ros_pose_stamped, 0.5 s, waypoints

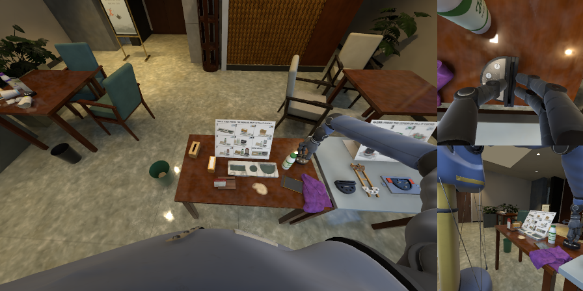R 774 -582 817, 4 -1 -100, 100 4 4, 15, tips 0 -18 176, 15 20 178, -15 19 178. Base. Camera 131 -4 1742, 59 5 -80, 8 -100 -1
pose: {position: {x: 0.7737, y: -0.5816, z: 0.8173}, orientation: {x: 0.694, y: 0.720, z: 0.010, w: 0.017}}
gripper: {position: 0.0149}
thumb: {thumb_x: 0.0000, thumb_y: -0.0177, thumb_z: 0.1760}
index: {index_x: 0.0152, index_y: 0.0200, index_z: 0.1776}
middle: {middle_x: -0.0152, middle_y: 0.0195, middle_z: 0.1776}
base: {forward: 0.0000, left: 0.0000, turn_left: 0.000}

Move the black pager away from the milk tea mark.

pose: {position: {x: 0.7726, y: -0.5820, z: 0.8044}, orientation: {x: 0.694, y: 0.720, z: 0.013, w: 0.014}}
gripper: {position: 0.0002}
thumb: {thumb_x: 0.0000, thumb_y: 0.0033, thumb_z: 0.1659}
index: {index_x: 0.0152, index_y: 0.0031, index_z: 0.1716}
middle: {middle_x: -0.0152, middle_y: 0.0037, middle_z: 0.1713}
